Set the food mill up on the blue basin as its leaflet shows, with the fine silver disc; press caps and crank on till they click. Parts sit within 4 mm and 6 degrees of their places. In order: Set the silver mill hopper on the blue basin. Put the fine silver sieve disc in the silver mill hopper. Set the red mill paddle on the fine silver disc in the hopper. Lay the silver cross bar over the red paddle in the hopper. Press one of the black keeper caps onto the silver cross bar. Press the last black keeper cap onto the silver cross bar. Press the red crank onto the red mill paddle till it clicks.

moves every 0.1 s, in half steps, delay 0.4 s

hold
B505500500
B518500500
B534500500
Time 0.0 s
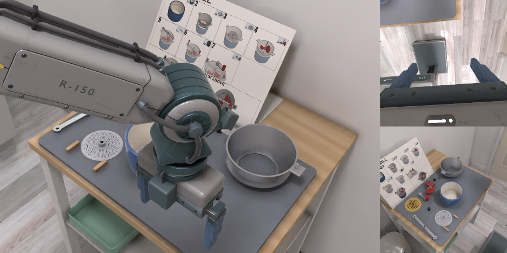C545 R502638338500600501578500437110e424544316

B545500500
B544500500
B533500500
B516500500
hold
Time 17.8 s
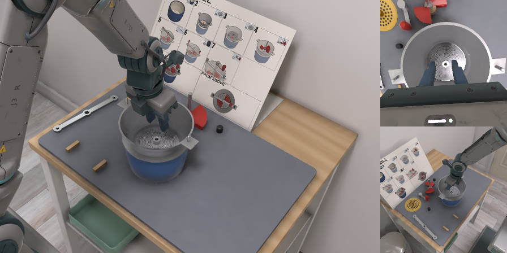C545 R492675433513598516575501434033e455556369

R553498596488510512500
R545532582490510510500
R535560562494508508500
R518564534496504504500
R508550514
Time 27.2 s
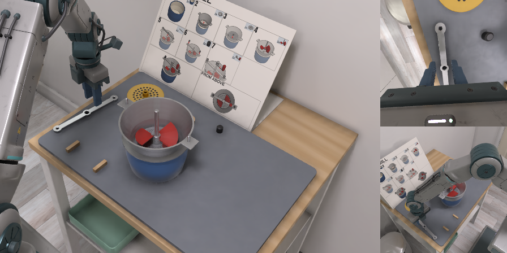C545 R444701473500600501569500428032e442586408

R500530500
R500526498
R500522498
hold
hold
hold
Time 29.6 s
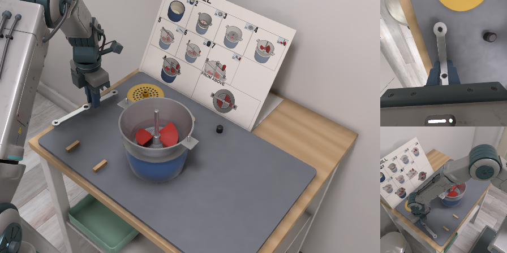C545 R444699473501600502567501425014e442582405

R534418466500538500500
R538422466500538500500
R542426460498540500500
R544428458498540500500
R546434454500538500500
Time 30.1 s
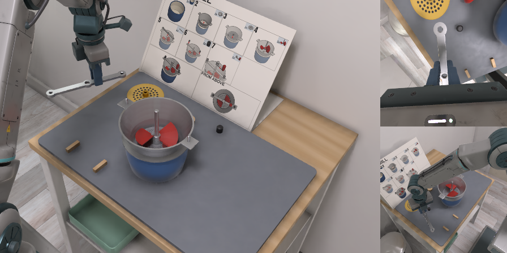C545 R450676466501600502541501409014e440568393

R550438452500538500500
R552442450500538500500
R556448447500538500500
R558454445498538500500
R561460441498538500500
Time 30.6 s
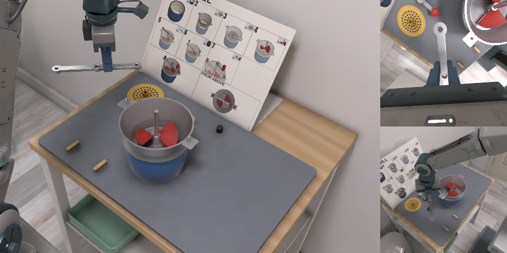C545 R460658456502600501507501400014e440559379

R563468439500538500500
R565476437500538500500
R565490437500538500500
R565508437498538500500
R559538441500536500500
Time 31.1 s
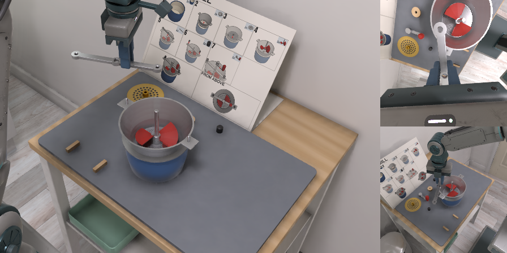C545 R475646442502600500474501404014e441553368

R552564452500532500500
R534576470500522500500
R516572488
R504556496500504498500
R500540500
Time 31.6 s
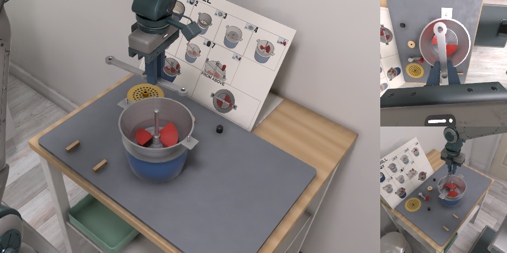C545 R490648426501600500444501417014e445552364

R498520500500500500500
hold
hold
hold
R500500500
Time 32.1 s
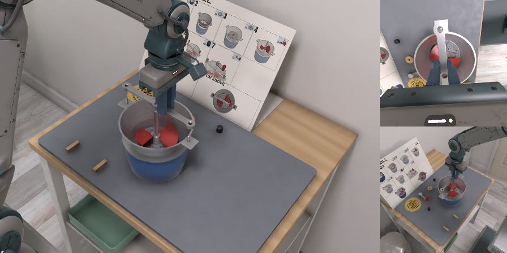C545 R493663424502600500437501422014e448555369

R500502500
R500506498502498500500
R500510498
R500510498
R500510500
R498512500
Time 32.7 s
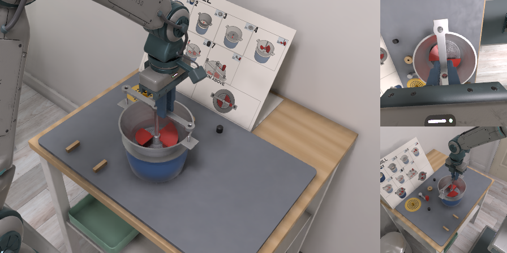C545 R493664424502600500438501422014e448555369

R498512500
R500512500
R500510500
R500512498
R500510498
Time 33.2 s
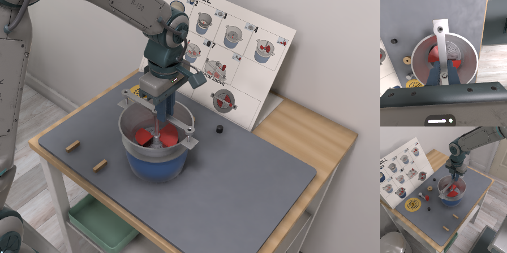C545 R493667423502600500438501421014e449555370

R500510500
R500510500
R500512500
R502512498
R500512500e512506504
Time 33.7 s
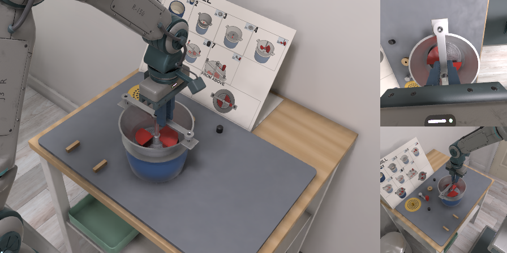C545 R493670423502600500438501421014e449556372

R500512500
R500510500
hold
hold
hold
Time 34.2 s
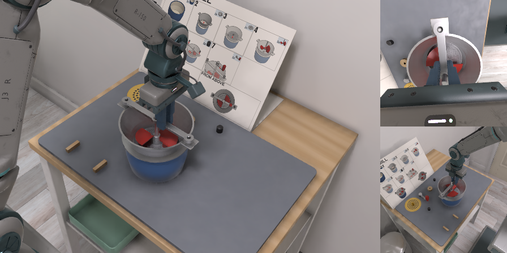C545 R493673423502600500438501421014e451557373

R500502498500500502524
hold
hold
hold
R500496500
R502478500
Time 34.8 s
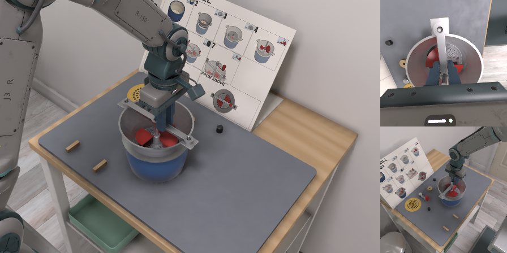C545 R493674423501600500438501421038e451558373

R504456504
R518436518
R538432536
R563460559
R577496571
R581532577498500500500
